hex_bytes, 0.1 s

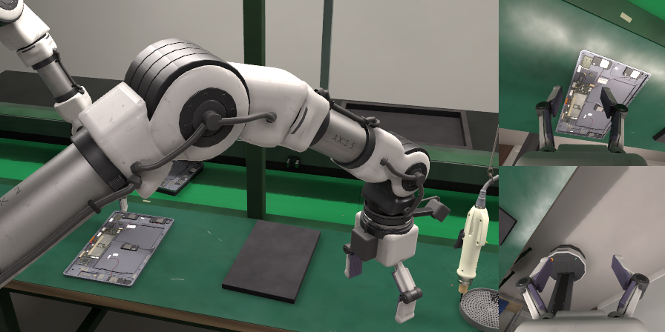R 175 575 627, 0 100 0, 50 0 -86, 96. L -348 756 1134, 5 100 2, 100 -5 3, 65. Camera 1574, -1 49 87, 100 2 0

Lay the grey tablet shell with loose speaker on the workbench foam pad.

8008008008008008000007537EF8058027E98C951B
